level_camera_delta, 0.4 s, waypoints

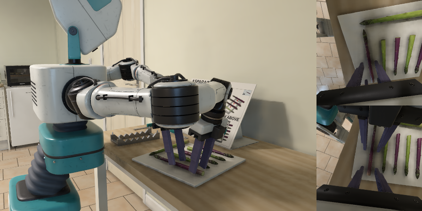R 127 340 802, -18 97 19, 73 0 69, 42. L 64 342 866, 18 97 -19, 73 0 68, 42. Base. Camera 376, 0 18 98, 100 0 0

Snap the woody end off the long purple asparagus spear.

R500511501 L501510500500500500510
